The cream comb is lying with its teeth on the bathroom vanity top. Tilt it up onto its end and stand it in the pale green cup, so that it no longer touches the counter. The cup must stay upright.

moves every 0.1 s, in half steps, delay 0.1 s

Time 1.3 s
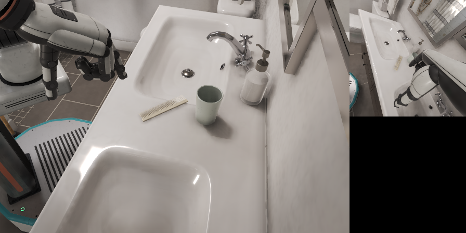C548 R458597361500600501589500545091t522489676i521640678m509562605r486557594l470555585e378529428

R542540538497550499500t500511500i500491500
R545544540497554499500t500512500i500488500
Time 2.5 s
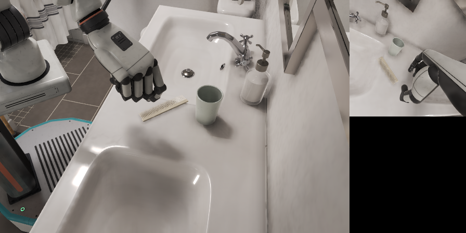C548 R480623379500600501585501447033t522529662i522604662m509562605r486557594l469555585e367527445

R517538516497534499500t501503494i501497495
R514538515498532501500t503501495
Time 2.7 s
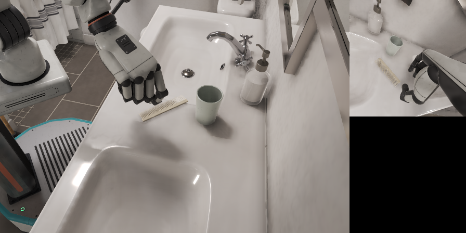C548 R481626380500600501577500437026t523533657i523599658m509562605r486557594l469555585e368527444

R513542513498534501500t502497499
R512548512499536498500t502499500
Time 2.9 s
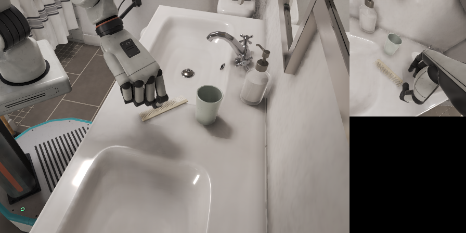C548 R483630382500600500569500427027t524532655i523600657m509562605r486557594l469555585e370527443

R510548508499528498500t498500500
R506542506498514501500
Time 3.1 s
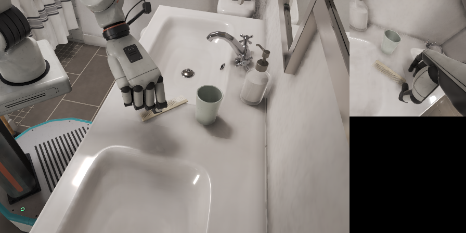C548 R484636383501600500559500419028t525531655i523601657m509562605r486557594l469555585e373527442

R501532502
R498520501
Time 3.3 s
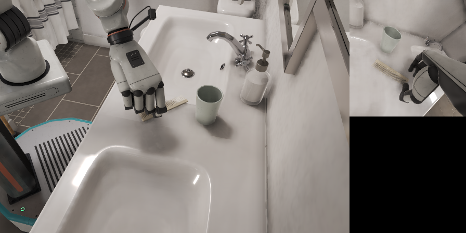C548 R485640383500600500555500417028t523532655i523601657m509562605r486557594l469555585e376528441

hold
hold
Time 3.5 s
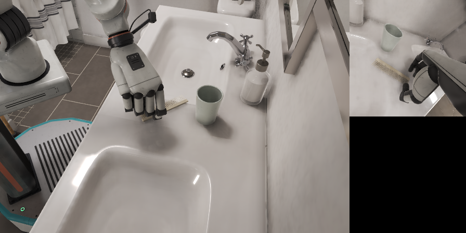C548 R485641383500600500556500417028t523532655i523601657m509562605r486557594l469555585e377528440

hold
R502510499
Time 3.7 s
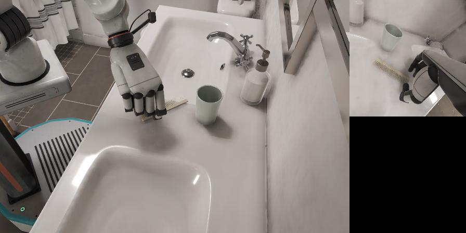C548 R485641383500600500556500417028t523532655i523601657m509562605r486557594l469555585e377528440

R504522502
R504532502
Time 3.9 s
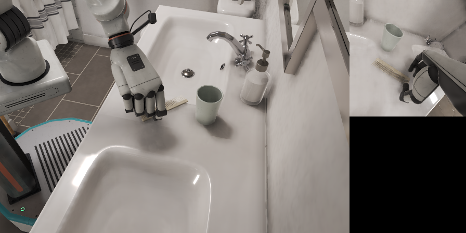C548 R485642383500600500556500417028t523532655i523601657m509562605r486557594l469555585e378528440

R503534501
R500528500
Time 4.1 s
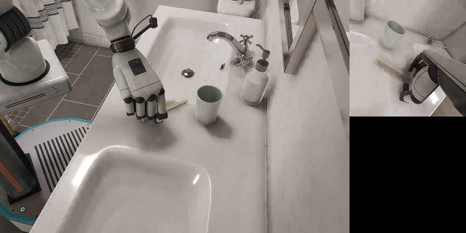C548 R485646383500600500556500417028t523532655i523601657m509562605r486557594l469555585e380528440

R498522501
R498516501i500501500
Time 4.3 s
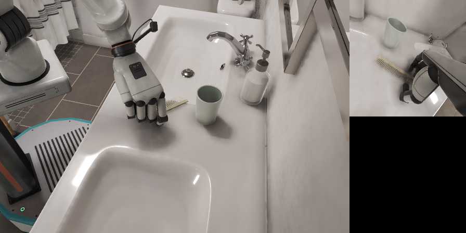C548 R486648383500600499556500417028t523532655i523600656m509562605r486557594l469555585e382528439

R498512501
R498508504
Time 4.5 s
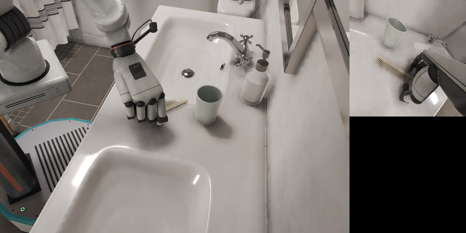C548 R486648383501600499556499417028t523532654i524600655m509562605r486557594l469555585e382528439

Ri499502502
R498508501
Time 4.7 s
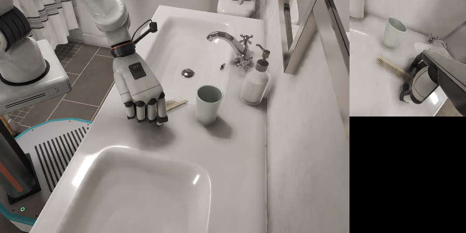C548 R485648383500600499556499417028t523532654i523601655m509562605r486557594l469555585e382528439

hold
Ri499502503
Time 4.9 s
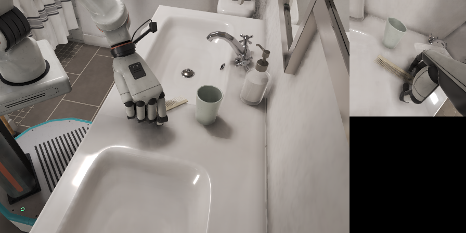C548 R486648383500600499556499417028t523532654i523601655m509562605r486557594l469555585e382528439

R498508501t501507501i500496502
R498506501t501507500i500496501
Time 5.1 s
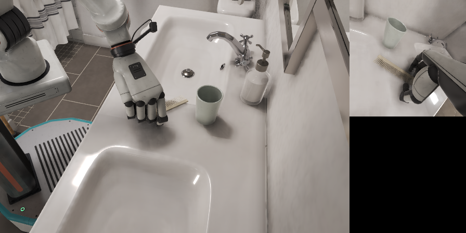C548 R486648383501600499556499417028t523532654i523600656m509562605r486557594l469555585e382528439

R498506501i500495501
Rt501503500i501495501
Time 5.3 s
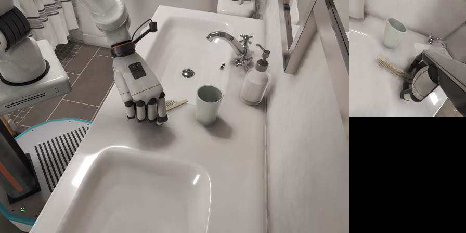C548 R486648383501600499556499417021t524538655i524598656m509562605r486557594l469555585e382528439

Rt500502500i500495500
Ri500495500
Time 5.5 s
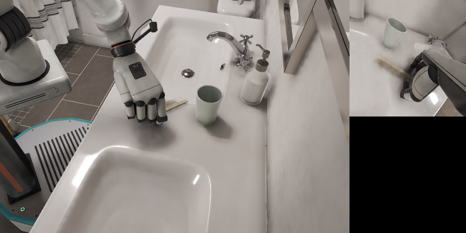C548 R486648383500600499556499417018t524539655i524595656m509562605r486557594l469555585e382528439

Rt500502500i500495500
Rt500502500
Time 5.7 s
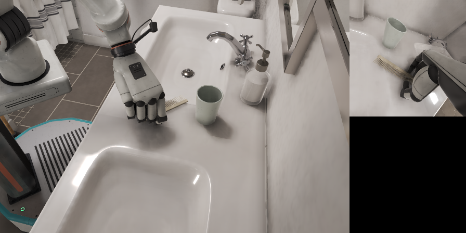C548 R486648383500600499556499417016t524540655i524593656m509562605r486557594l469555585e382528439

Rt500499499i500500501r500500499
Rt500501498i500498499m500500498r500501498l501500498
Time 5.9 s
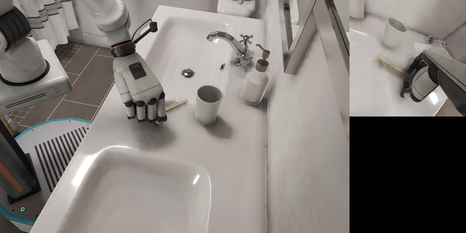C548 R486648383500600499556499417015t524540655i524592656m509562605r486557594l469555585e382528439

Rt500502499m500500496r500500496l501500496
R498504501t500503499i500496499m500500495r500500496
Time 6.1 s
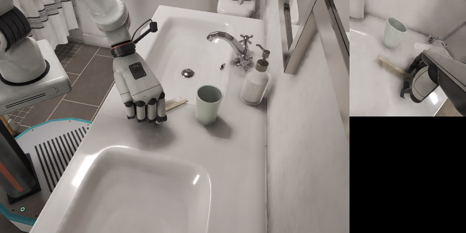C548 R486648383500600499556499417015t524540654i525592656m509562604r486557593l470556584e382528439

Rm500500495r500500496l501501496
Rm500500496r500500496l501501497
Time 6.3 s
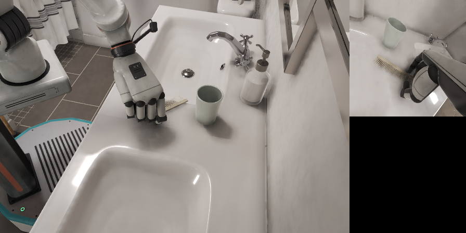C548 R485648383500600499556500417015t524540654i525592656m509562601r486557590l470556581e382528439

R499500503t501504499i501496499m500500496r500501496l500501497
R499492503t501505499i501495499m500500496r500501496l500501497
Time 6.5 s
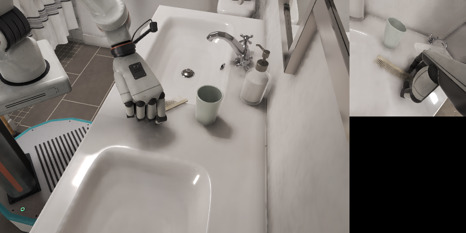C548 R485648383500600500556500417015t524540654i525591656m509562598r486557588l470557579e382528439

R500480504t501506499m500500496r500501496l500501497
R502466503i501494498m500500496r500501496l501501497
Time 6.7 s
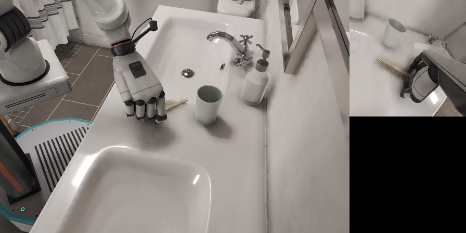C548 R485647383500600500556500417015t524540654i525591656m509562596r486557586l470557578e381528439

R501456502t501507498m500501496r500501497l500501497
R503450501
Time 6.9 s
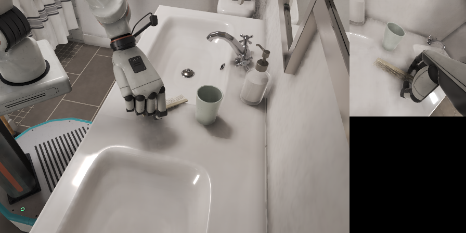C548 R486642384500600499556500417015t524540655i525591656m509562593r486558583l470558575e379528440

R504440500t500507498m500501497r499502498l500501498
R503430501
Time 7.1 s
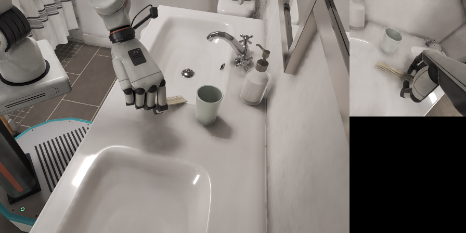C548 R486636384500600499556499417015t525540655i525591656m509563591r486558582l469558574e377528441

R503418501
R503408501m500501499r500502498l500500499
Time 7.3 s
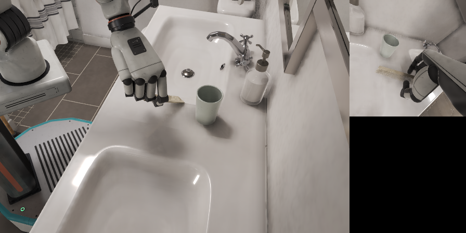C548 R486628384500600499556499417015t524541655i525591656m509563589r486560581l469559573e374527442

R504402500
R505400497499500503500
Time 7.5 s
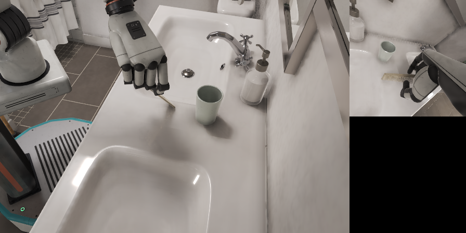C548 R487618384500600499556499417015t524541655i525591656m509564589r486561580l469559573e371527443

R510398497499500505500
R514398496497500507500
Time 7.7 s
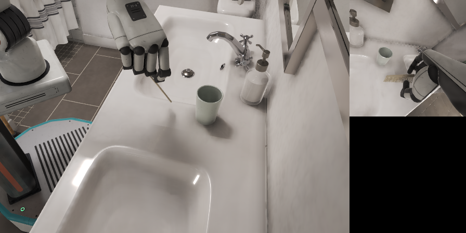C548 R487606383500600499555499417016t524541655i525591656m509564589r486561579l469559572e369527444

R527408495495500510500
R551422492492500514500
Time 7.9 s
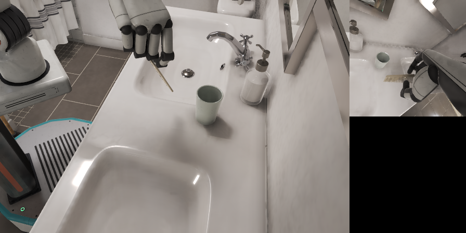C548 R489595383497600497555499417016t524541655i525591656m509564589r486561579l469559572e370527443

R575446489492500514500
R590476490493500511500
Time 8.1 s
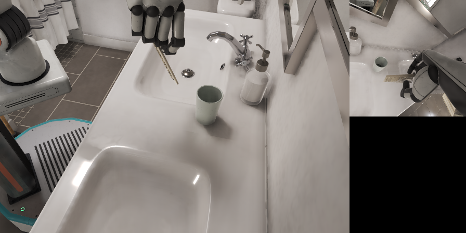C548 R495587382492600494555500417016t524541655i525591656m509564589r486561579l469559572e376527441

R592498489495500508500
R584508491498500504500
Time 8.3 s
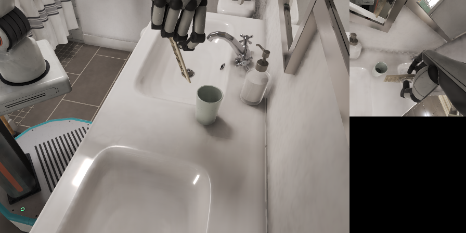C548 R504585381488599492555500417016t524541655i525591656m509564589r486561579l469559572e388529439

R572510491498500501500
R556510492
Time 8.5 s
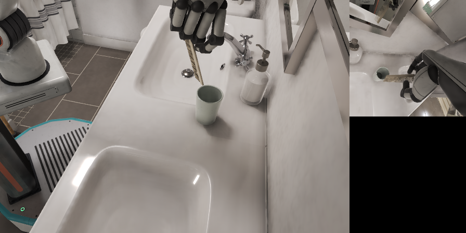C548 R513585380486599492555501417016t524541655i525591656m509564589r486561579l469559572e398533436

R540508492
R523504495
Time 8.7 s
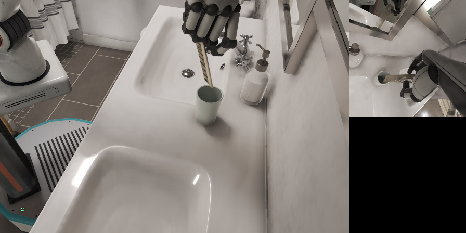C548 R518586379486599492555501417016t524541655i525591656m509564589r486561579l469559572e405536435

R511502498
hold
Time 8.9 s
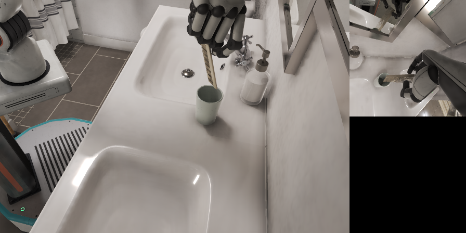C548 R520586378486599492555501417016t524541655i525591656m509564589r486561579l469559572e407537434

hold
hold
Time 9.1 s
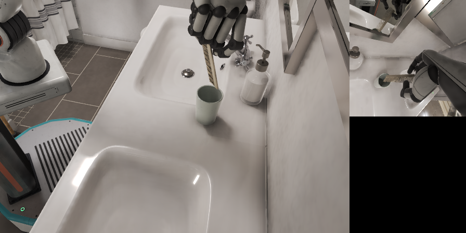C548 R521586378487599491555500417016t524541655i525591656m509564589r486561579l469559572e408537434

R499516498497500502500
R498532497494500506500
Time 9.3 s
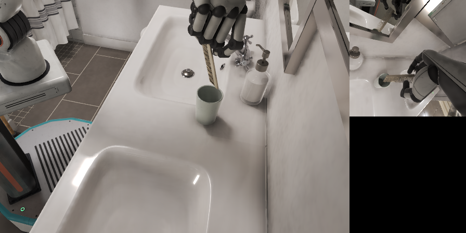C548 R521587378487599491555500417016t524541655i525591656m509564589r486561579l469559572e408537434

R501544497
R502550499498500504500
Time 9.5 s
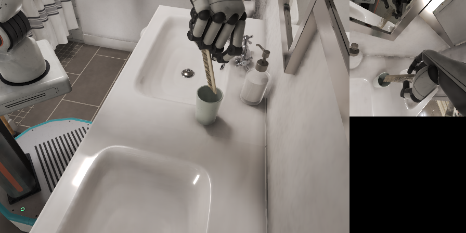C548 R521591378484598489555500417016t524541655i525591656m509564589r486561579l469559572e408537434

R500560500
R500564500498500501500
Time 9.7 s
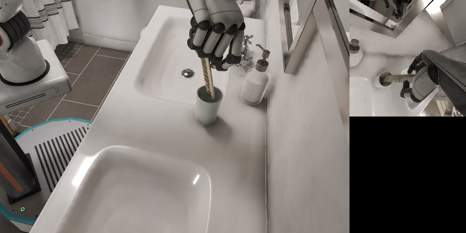C548 R521596378483598489555500417016t524541655i525591656m509564589r486561579l469559572e409538434

R498562501
R498556501
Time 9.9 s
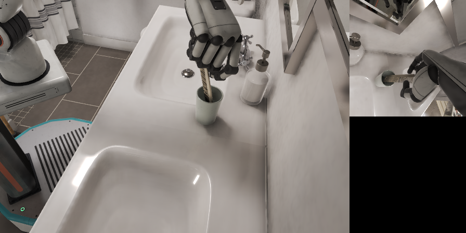C548 R521603377483598488555500417016t524541655i525591656m509564589r486561579l469559572e409538434

R500546500
R499538498
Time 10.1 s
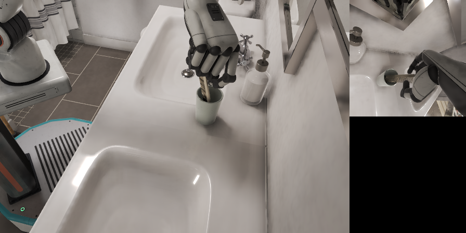C548 R521609378483598488555500417016t524541655i525591656m509564589r486561579l469559572e409538434

R500528500
R500522500
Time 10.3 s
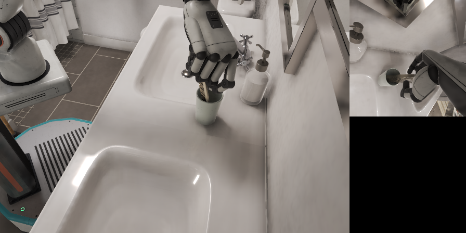C548 R521613377483598488555500417016t524541655i525591656m509564589r486561579l469559572e410538434

R501510502
hold
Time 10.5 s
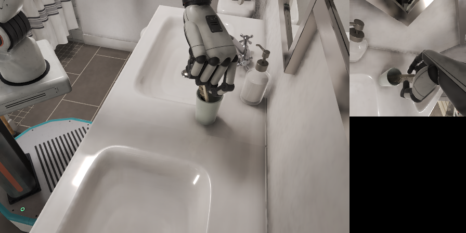C548 R521614377483598488555499417016t524541655i525591656m509564589r486561579l469559572e410538434

hold
hold
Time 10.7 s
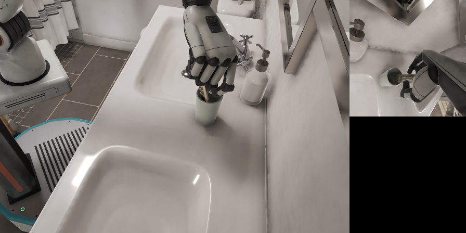C548 R521614377483598488555499417016t524541655i525591656m509564589r486561579l469559572e410538434

hold
Rt501505498i501496499
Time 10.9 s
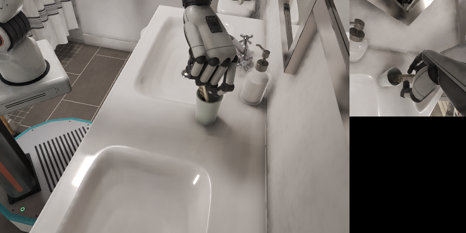C548 R521614378483598488555499417016t524541655i525591656m509564589r486561579l469559572e410538434

Rt500502499i500498499
Rt500499500i500501500
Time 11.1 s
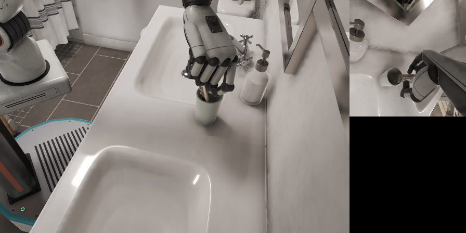C548 R521614377483598488555499417016t524541655i525591657m509564589r486561579l469559572e410538434

Rt500498500
Rt500497500i500503500
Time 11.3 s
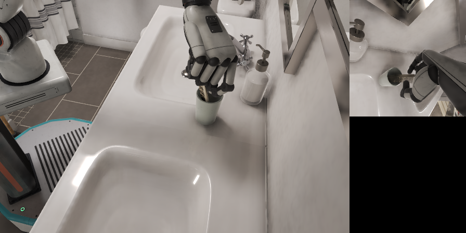C548 R521614377483598488555499417016t524540655i525592656m509564589r486561579l469559572e410538434

Rt499496500i499505500m500499505r500498503l501498503
Rm500498510r500499505l500499505
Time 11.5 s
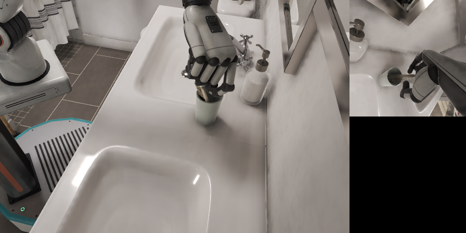C548 R521614377483598488555499417019t524538655i525593657m509564589r486561579l469559572e410538434

Rt500498500m500497511r500497510l502496506
Rm500499510l501498507
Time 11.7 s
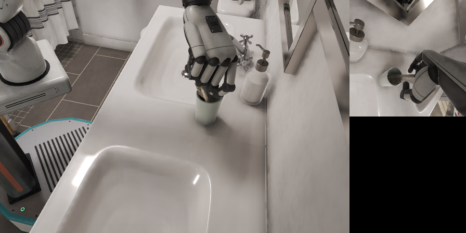C548 R521614377483598488555499417021t523536655i524596657m509562596r486560583l469558576e410538434

Rm500500507r500500505l500500505
R498500501t500499500i500502500r500500503l500501504
